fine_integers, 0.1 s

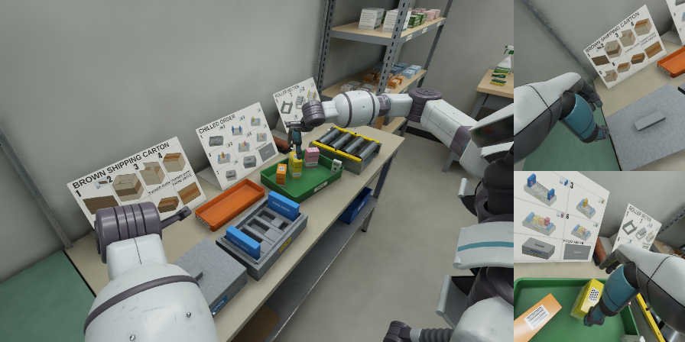R 781 -350 1001, 0 -1 -100, 73 -69 0, 110, tips 21 -7 153, 30 123 155, 5 123 155. L 708 499 1125, 0 0 -100, -100 5 0, 48, tips 21 -24 153, 30 -92 155, 6 -92 155. Base. Camera 271 635 1671, 48 -65 -59, -80 -60 1
78137,-35041,100082,28792,12405,-66,10993,2117,-713,15312,3016,12333,15484,543,12307,15499,70850,49868,112504,21608,-22791,-61,4759,2143,-2414,15347,2950,-9195,15471,613,-9231,15461,0,0,0

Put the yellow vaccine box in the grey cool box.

78022,-35236,99182,28775,12416,-90,11051,2109,-716,15309,3011,12269,15482,545,12329,15498,70841,49863,112511,21608,-22789,-61,4809,2144,-2403,15337,2946,-9218,15474,566,-9227,15443,4,15,2
